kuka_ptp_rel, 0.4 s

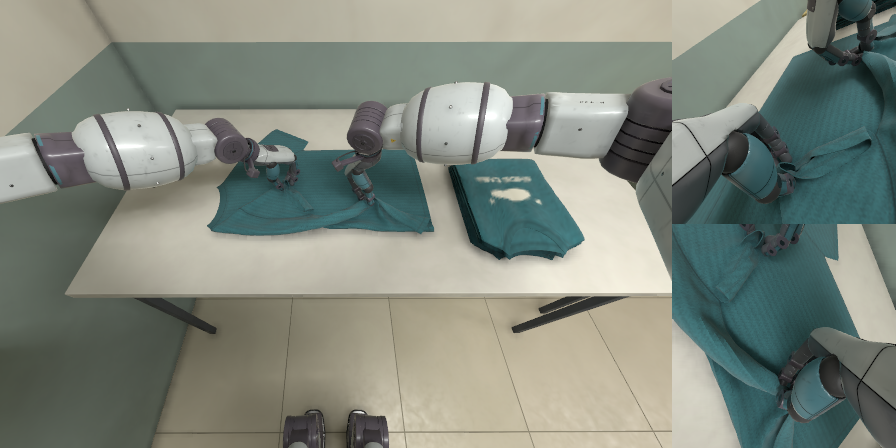R joints 105 34 -104 99 -112 75 -140, 666 -98 847, -36 -39 -85, 79 36 -50, 0, tips 22 52 150, 31 70 154, 6 67 152. L joints 99 49 -101 95 75 -31 5, 754 163 828, 3 -2 -100, -69 72 -3, 14, tips 21 -39 153, 30 -74 155, 6 -73 155. Torso joints 486. Base. Head 0 56. Camera 183 0 1438, 56 0 -83, 0 -100 0

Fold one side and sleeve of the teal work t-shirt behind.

L: PTP_REL {A1 -0.09, A2 -0.39, A3 0.09, A4 -0.36, A5 -0.03, A6 -0.02, A7 0.06}
L: GRIP(0.0)
L: SET_thumb({thumb_x 0.6, thumb_y -5.7, thumb_z 0.1})
L: SET_index({index_x 0.0, index_y 6.1, index_z 0.2})
L: SET_middle({middle_x 0.0, middle_y 7.5, middle_z 0.1})
